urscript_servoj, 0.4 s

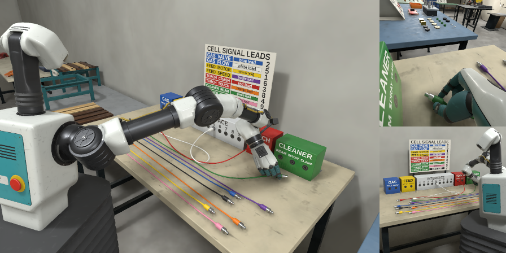R joints -50 130 50 -75 74 -25, 424 -705 20, 17 -47 -86, -94 -34 0, 3, tips 18 33 124, 16 58 126, 6 45 63, -10 42 56, -22 42 51. Torso joints 217. Base. Camera -434 -605 587, 87 26 -42, 29 -96 1
servoj([-0.8670, 2.2617, 0.8644, -1.3132, 1.2954, -0.4340])
rq_move(246)
set_thumb([0.018, 0.033, 0.124])
set_index([0.016, 0.058, 0.126])
set_middle([0.006, 0.045, 0.063])
set_ring([-0.010, 0.042, 0.056])
set_little([-0.022, 0.042, 0.051])
set_torso([0.217])
set_base([0.000, 0.000, 0.0000])

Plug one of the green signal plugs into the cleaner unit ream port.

servoj([-0.6895, 2.2372, 0.9039, -1.4061, 1.3916, -0.5059])
rq_move(255)
set_thumb([0.017, 0.042, 0.122])
set_index([0.017, 0.047, 0.123])
set_base([0.000, 0.000, 0.0001])
